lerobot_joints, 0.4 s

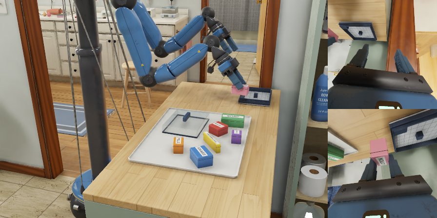R joints 8 10 116 -15 -88 18, 575 -345 105, 55 -34 -76, 52 86 -1, 34. L joints -22 26 109 9 -95 -10, 605 -39 187, 51 -39 -77, 60 80 0, 70. Torso joints 668. Base. Camera 154 -1770 611, 5 92 -39, 100 -6 -2
{"right_j1.pos": 8.2, "right_j2.pos": 9.6, "right_j3.pos": 116.2, "right_j4.pos": -14.8, "right_j5.pos": -88.1, "right_j6.pos": 18.1, "right_grip.pos": 36, "left_j1.pos": -22.4, "left_j2.pos": 25.8, "left_j3.pos": 108.6, "left_j4.pos": 9.3, "left_j5.pos": -95.3, "left_j6.pos": -10.3, "left_grip.pos": 74, "t1.pos": 668.3, "forward.pos": 0.0, "left.pos": 0.0, "turn_left.pos": 0.0}

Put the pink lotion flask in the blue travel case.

{"right_j1.pos": 1.1, "right_j2.pos": 15.9, "right_j3.pos": 105.7, "right_j4.pos": -14.3, "right_j5.pos": -83.9, "right_j6.pos": 19.1, "right_grip.pos": 18, "left_j1.pos": -22.4, "left_j2.pos": 25.8, "left_j3.pos": 108.7, "left_j4.pos": 9.4, "left_j5.pos": -95.3, "left_j6.pos": -10.3, "left_grip.pos": 74, "t1.pos": 668.3, "forward.pos": 0.0, "left.pos": 0.1, "turn_left.pos": 0.0}
